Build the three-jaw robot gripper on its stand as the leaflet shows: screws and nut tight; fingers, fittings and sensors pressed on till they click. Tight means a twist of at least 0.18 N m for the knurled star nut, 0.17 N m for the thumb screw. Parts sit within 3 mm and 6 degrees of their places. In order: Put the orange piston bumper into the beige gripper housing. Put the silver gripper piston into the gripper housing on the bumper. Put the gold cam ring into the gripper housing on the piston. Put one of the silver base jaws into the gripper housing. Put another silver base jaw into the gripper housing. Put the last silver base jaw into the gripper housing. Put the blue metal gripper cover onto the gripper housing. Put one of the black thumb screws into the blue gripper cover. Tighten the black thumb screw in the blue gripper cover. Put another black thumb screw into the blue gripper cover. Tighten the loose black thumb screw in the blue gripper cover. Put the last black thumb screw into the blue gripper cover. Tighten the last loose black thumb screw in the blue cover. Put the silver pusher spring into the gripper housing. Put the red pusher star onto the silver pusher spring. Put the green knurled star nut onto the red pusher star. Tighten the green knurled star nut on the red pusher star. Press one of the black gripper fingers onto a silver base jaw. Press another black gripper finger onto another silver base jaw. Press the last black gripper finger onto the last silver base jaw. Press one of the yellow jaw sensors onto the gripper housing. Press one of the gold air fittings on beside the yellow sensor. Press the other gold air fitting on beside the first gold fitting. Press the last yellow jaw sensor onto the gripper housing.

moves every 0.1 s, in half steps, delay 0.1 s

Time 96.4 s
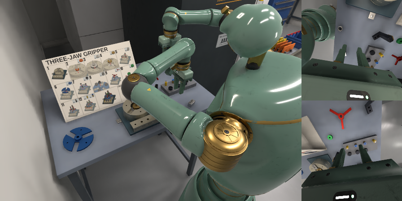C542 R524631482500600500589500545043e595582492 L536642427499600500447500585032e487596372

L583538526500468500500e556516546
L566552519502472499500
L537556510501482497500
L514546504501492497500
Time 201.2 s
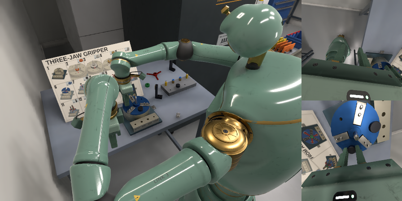C542 R470652414500600500540500408023e537597442 L468630345500600500463500593038e477597276

hold
hold
R499498498501532502500
R499498498501560502500
R502498499500548500500
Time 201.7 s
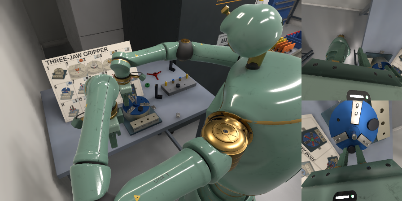C542 R470652414500600501526501404024e537597442 L468630345500600500463500593038e477597276

hold
hold
hold
R502498499500502500515
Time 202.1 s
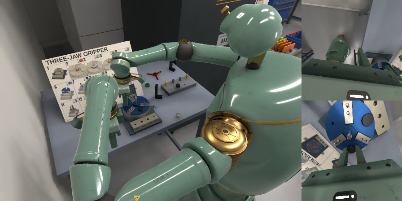C542 R470652414500600501513501401024e537598442 L467630345500600500463500593038e477597276

R502498499500502500512
R502498499
hold
hold
